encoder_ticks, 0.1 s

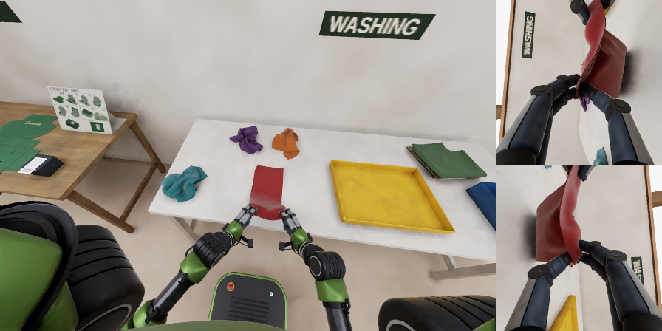R joints -10 -40 138 18 -60 -21, 392 -93 199, 87 47 -15, 17 0 99, 0, tips 0 -8 146, 12 4 147, -12 7 148. L joints -34 -37 138 -1 -59 8, 384 34 208, 87 -47 -15, -16 1 -99, 0, tips 0 9 147, 12 -6 148, -12 -7 148. Torso joints 642. Base. Head 8 52. Camera 104 11 861, 61 9 -79, 14 -99 0
1939,1593,3615,2250,1369,1814,0,0,-8,146,12,4,147,-12,7,148,1660,1627,3620,2033,1371,2139,0,0,9,147,12,-6,148,-12,-7,148,642,0,0,2048,2139,2639

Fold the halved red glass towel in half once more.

1937,1586,3641,2247,1400,1805,0,0,8,139,12,-7,142,-12,-6,142,1653,1624,3648,2005,1387,2141,0,0,-8,138,12,8,141,-12,6,142,642,0,0,2048,2139,2639
